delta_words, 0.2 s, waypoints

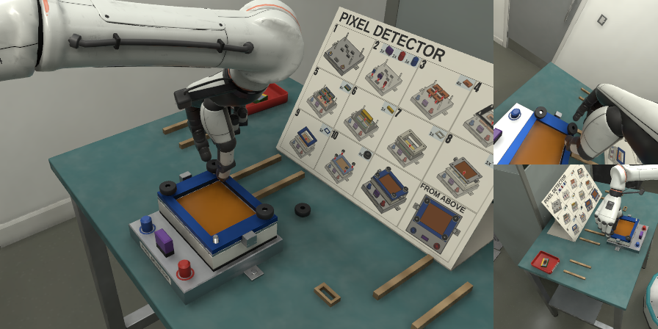R -64 514 717, 1 100 1, -50 0 87, 22, tips 21 37 177, 21 98 178, 9 62 105, -14 57 94, -30 55 85. Base. Camera 611, -1 59 81, 100 2 0

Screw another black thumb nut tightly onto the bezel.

R near 1 tipleft 1 open 1t500500500i500499500m500500499r500500499l500500500 B500500500
